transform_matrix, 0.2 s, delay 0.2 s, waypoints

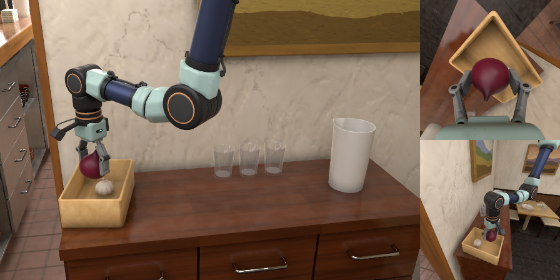R 299 233 141, 0 0 -100, 87 50 0, 72. Base. Camera -746 340 649, 85 -35 -39, -38 -93 2
matrix: -0.498 0.867 -0.003 0.299 0.867 0.498 -0.003 0.233 -0.001 -0.004 -1.000 0.141; gripper: 0.072
base: 0.000 0.000 0.000

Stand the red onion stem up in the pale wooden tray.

matrix: -0.498 0.867 0.000 0.299 0.867 0.498 -0.002 0.233 -0.001 -0.001 -1.000 0.124; gripper: 0.056
